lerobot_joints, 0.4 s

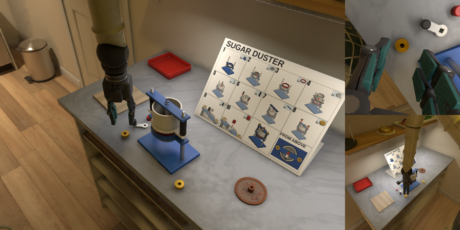R joints 135 6 -4 130 -15 -5 -12, 535 -275 95, 0 0 -100, 33 -94 0, 45. Torso joints 774. Base. Camera -46 -654 680, 72 25 -65, 33 -94 0
{"j1.pos": 135.1, "j2.pos": 5.8, "j3.pos": -4.0, "j4.pos": 130.3, "j5.pos": -14.6, "j6.pos": -4.9, "j7.pos": -11.7, "grip.pos": 40, "t1.pos": 773.8, "forward.pos": 0.0, "left.pos": 0.0, "turn_left.pos": 0.0}

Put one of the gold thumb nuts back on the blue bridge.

{"j1.pos": 129.7, "j2.pos": 5.2, "j3.pos": -3.9, "j4.pos": 128.5, "j5.pos": -11.9, "j6.pos": -1.0, "j7.pos": -8.9, "grip.pos": 40, "t1.pos": 773.9, "forward.pos": 0.0, "left.pos": 0.0, "turn_left.pos": 0.0}
